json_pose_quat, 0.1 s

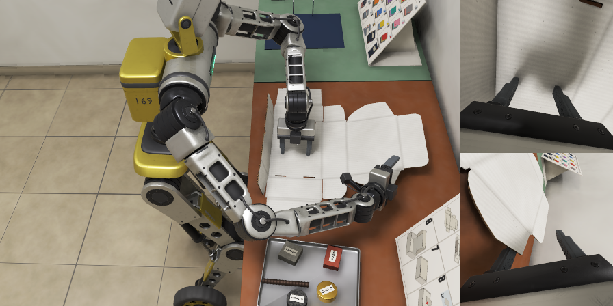R 601 -114 87, 52 81 -28, 4 31 95, 77. L 334 34 15, 0 1 -100, 100 -7 0, 70. Base. Camera 298 -1066 1221, -11 67 -74, 99 8 -7
{"right": {"position": [0.601, -0.114, 0.087], "rotation": [0.206, 0.174, 0.782, 0.562], "gripper": 0.077}, "left": {"position": [0.334, 0.034, 0.015], "rotation": [0.002, -0.730, -0.683, -0.002], "gripper": 0.070}, "base": [0.000, 0.000, 0.000]}

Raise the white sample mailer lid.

{"right": {"position": [0.594, -0.111, 0.098], "rotation": [0.224, 0.137, 0.773, 0.578], "gripper": 0.075}, "left": {"position": [0.334, 0.034, 0.006]}}
